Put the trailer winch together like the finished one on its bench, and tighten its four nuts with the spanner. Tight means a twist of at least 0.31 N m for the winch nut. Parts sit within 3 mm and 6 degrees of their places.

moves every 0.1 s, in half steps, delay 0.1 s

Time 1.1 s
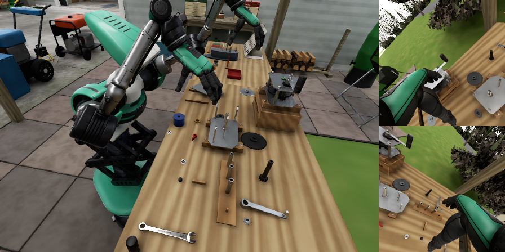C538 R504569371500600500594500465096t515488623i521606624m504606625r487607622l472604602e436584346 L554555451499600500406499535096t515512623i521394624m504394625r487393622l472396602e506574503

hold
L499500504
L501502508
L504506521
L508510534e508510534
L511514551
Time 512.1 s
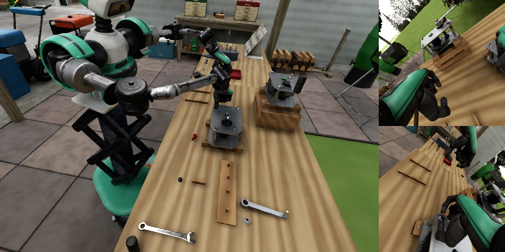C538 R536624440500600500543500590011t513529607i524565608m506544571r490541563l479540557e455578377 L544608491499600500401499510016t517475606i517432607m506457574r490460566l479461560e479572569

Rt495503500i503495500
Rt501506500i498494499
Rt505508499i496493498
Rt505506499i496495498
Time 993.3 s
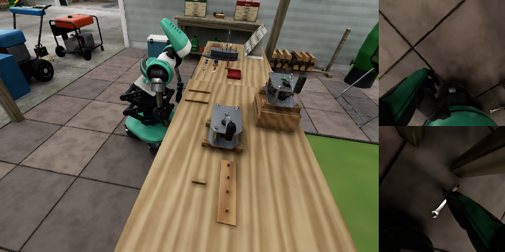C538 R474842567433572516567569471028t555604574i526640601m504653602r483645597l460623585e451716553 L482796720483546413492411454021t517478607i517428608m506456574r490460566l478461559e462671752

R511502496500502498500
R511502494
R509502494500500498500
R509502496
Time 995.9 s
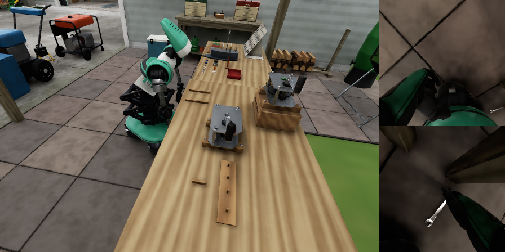C538 R481846564435574516568567470028t555604574i526641601m504653602r483645597l460623585e459717558 L482796720483546413492411454021t517478607i517428608m506456574r490460566l478461559e462671752

R500504500
R500504500
Rm500500501
R500504500
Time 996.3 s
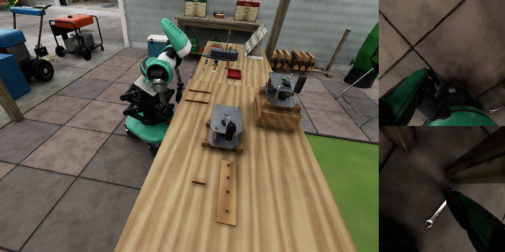C538 R481847564435574516569567470028t555604574i526641601m504654601r483645597l460623585e461717560 L482796720483546413492411454021t517478607i517428608m506456574r490460566l478461559e462671752

hold
R498502500m499500500
R498502500m500499501
Rm499499501
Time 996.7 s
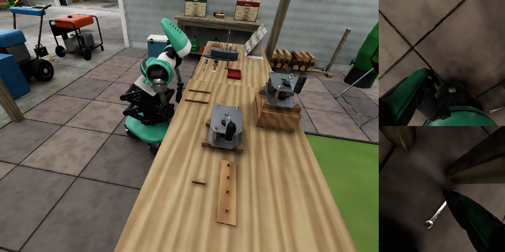C538 R481847564435574516569566470029t555604574i526641601m505655601r483645597l460623585e462717561 L482796720483546413492411454021t517478607i517428608m506456574r490460566l478461559e462671752

Rm499499500
hold
Rm499498502
R500498502
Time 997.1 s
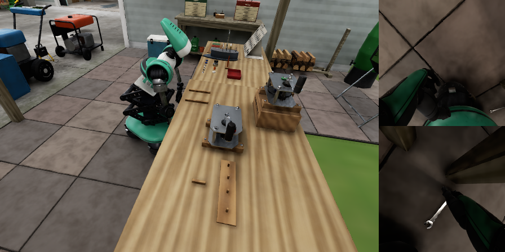C538 R481847564435574516569566470029t555604574i526641600m505654600r483645597l460623585e463717562 L482796720483546413492411454021t517478607i517428608m506456574r490460566l478461559e462671752

hold
R497498504m500498502
R495498505502500502500m500498502
R493498505i501503496
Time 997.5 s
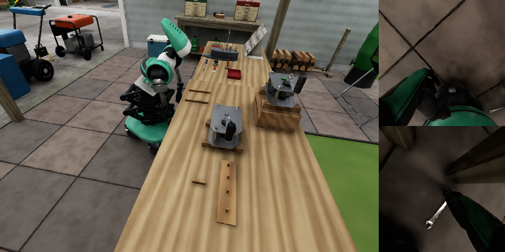C538 R481847564435574516568567470028t555604574i526641600m504653602r483645597l460623585e462717561 L482796720483546413492411454021t517478607i517428608m506456574r490460566l478461559e462671752

R491498504501500504500m500498502
R487498506
R487498506499500504500
R487498506501500504500
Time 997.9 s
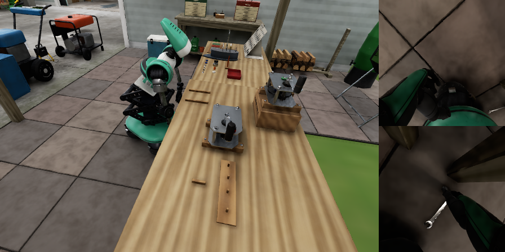C538 R479847565433573517567568471027t555604574i527641600m504652603r483645597l460623585e461717561 L482796720483546413492411454021t517478607i517428608m506456574r490460566l478461559e462671752

R491496506
R489496506501500504500m501499502
R489498506
R491498506501500504500m501500500
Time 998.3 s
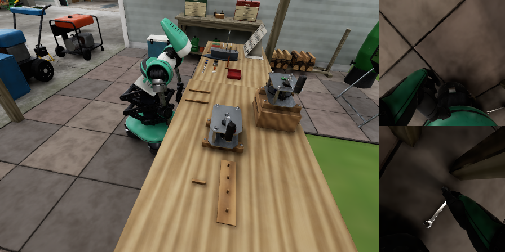C538 R476846567432571517566570471027t555604574i527641600m504652604r483645597l460623585e459717560 L482796720483546413492411454021t517478607i517428608m506456574r490460566l478461559e462671752

R491498504m501501499
R493498505
hold
hold
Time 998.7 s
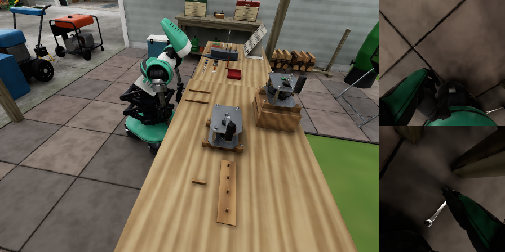C538 R475846568431570517565571471028t555604574i527641600m504654601r483645597l460623585e458718560 L482796720483546413492411454021t517478607i517428608m506456574r490460566l478461559e462671752

hold
B496502500
Ri499500500 B485507500
R498498502 B471513500
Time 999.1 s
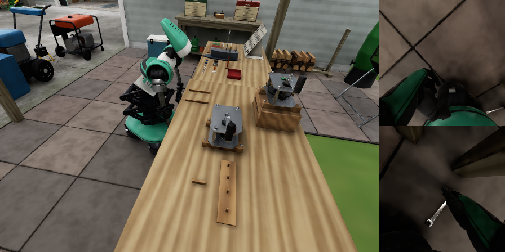C538 R474846568431570517564571471029t555604574i527641600m504655601r483645597l460623585e457718560 L481796720483547413492412454021t517478607i517428608m506456574r490460566l478461559e462671752

B463517500
Ri500500499 B465516500
B477511500
hold
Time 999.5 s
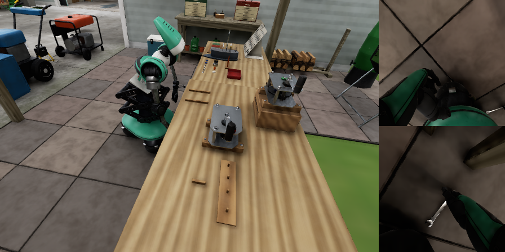C538 R461846577431570517565571471027t555604574i526638603m505653602r483645597l460623585e446718568 L469796729484546413491411455021t517478607i517428608m506456574r490460566l478461559e450671761

hold
Ri501506493m499499500
hold
hold
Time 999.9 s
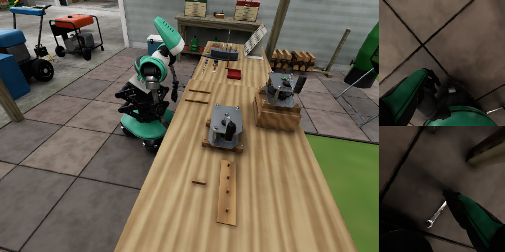C538 R461846578431570517564571471027t555604574i526639602m505653603r483645597l460623585e444718569 L468796730484546413492411454021t517478607i517428608m506456574r490460566l478461559e448671762

hold
hold
R500500500
R500502500
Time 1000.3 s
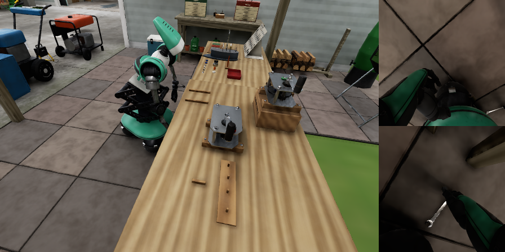C538 R460846578430570517564571471027t555604574i526640601m504652602r483645597l460623585e444718570 L468796730483546413492411454021t517478607i517428608m506456574r490460566l478461559e448671762

hold
Rm500501500
Rm500501500
hold
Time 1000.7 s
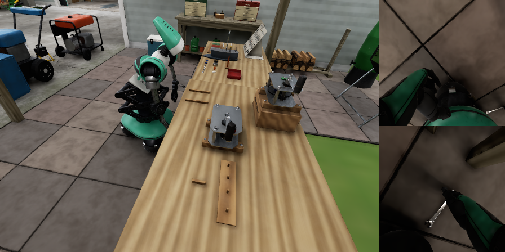C538 R461846578431570517565571471027t555604574i526641601m504652603r483645597l460623585e444718570 L468796730483546413492411454021t517478607i517428608m506456574r490460566l478461559e448671762

hold
Rm501501499
R498502500
hold
Rm500502498
hold
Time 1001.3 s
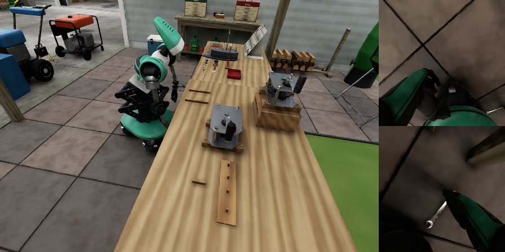C538 R461847578431570517565570471027t555604574i526641601m504652603r483645597l460623585e445718571 L468796730483546413492411454021t517478607i517428608m506456574r490460566l478461559e448671762

hold
Rm501502497
hold
Rm500501498
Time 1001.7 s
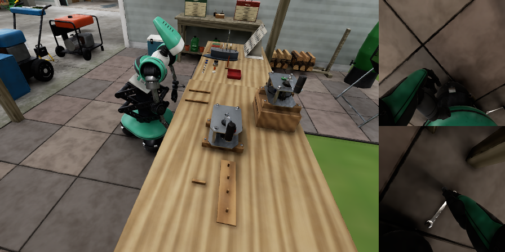C538 R461847578431570517565571471028t555604574i526641601m505653603r483645597l460623585e445718571 L468796730484546413492411454021t517478607i517428608m506456574r490460566l478461559e448671762

Rm500502496
R498500502
hold
Rm501503495
Rm501503495
R498500500m501503495
Rm501503494
R500502500m501503493
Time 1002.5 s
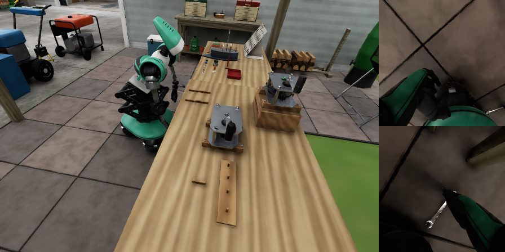C538 R461847578431570517565570471028t555604574i526641600m504653603r483645597l460623585e445718571 L468796730483546413492411454021t517478607i517428608m506456574r490460566l478461559e448671762

Rm501504492
Rm501505491
Rm501504492
Rm501503494
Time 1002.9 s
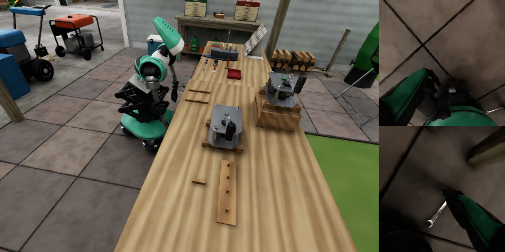C538 R460847578431571517565570471028t555604574i526641600m504653600r483645597l460623585e445718571 L468796730484546413492411454021t517478607i517428608m506456574r490460566l478461559e448671762

Rm500502496
Rm500501500
Rm500500501
R500500500m499499503
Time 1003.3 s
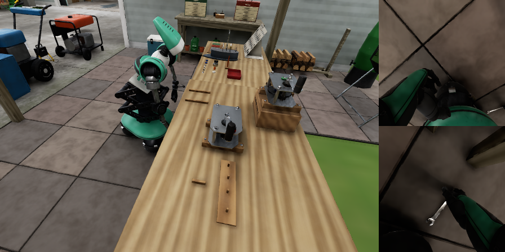C538 R461847578430570517564571471030t555604574i526641600m505658594r483645597l460623585e446718572 L468796730484546413492411454021t517478607i517428608m506456574r490460566l478461559e448671762

Rm499499503
Rm499499503
Rm500499503
hold
